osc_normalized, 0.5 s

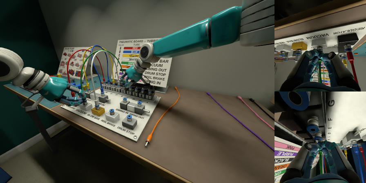R 645 62 72, 38 54 -75, -27 84 46, 0, tips 0 0 119, 6 0 122, 0 14 121, -12 0 121. L 499 236 58, 49 -44 -75, 10 88 -46, 0, tips 0 -1 119, 7 0 123, 0 -14 122, -12 0 121. Base. Head 0 25. Camera 166 -1 251, 91 0 -42, 0 -100 0

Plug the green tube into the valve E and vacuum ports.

[0.002, 0.003, 0.028, 0.000, 0.000, 0.000, 1.00, 0.000, 0.000, 0.000, 0.000, 0.000, 0.000, 0.000, 0.000, 0.000, 0.000, 0.000, 0.000, 0.003, -0.001, 0.028, 0.000, 0.000, 0.000, 1.00, 0.000, 0.000, 0.000, 0.000, 0.000, 0.000, 0.000, 0.000, 0.000, 0.004, 0.000, -0.007, 0.000, 0.000, 0.000, 0.000, 0.000]
